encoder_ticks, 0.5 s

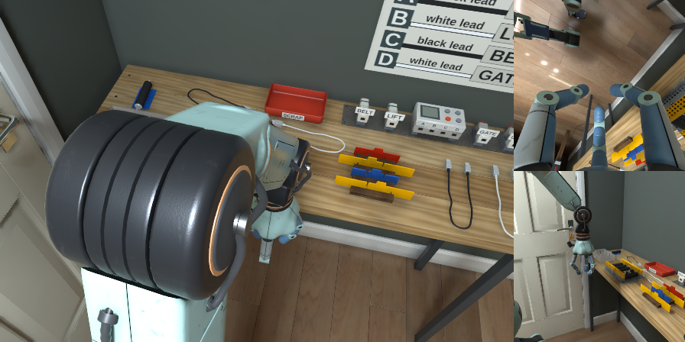R joints 26 6 125 7 41 -11, 308 -158 899, -1 0 -100, 94 -33 -1, 37, tips 0 -26 147, 23 13 147, -23 13 147. Torso joints 195. Base. Camera -58 -68 1612, 60 -10 -80, -12 -99 3
2343,2112,3471,2123,2509,1919,37,0,-26,147,23,13,147,-23,13,147,195,0,0,2048

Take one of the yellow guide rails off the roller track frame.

2342,2113,3471,2123,2507,1919,37,0,-26,147,23,13,147,-23,14,147,195,122,0,2049
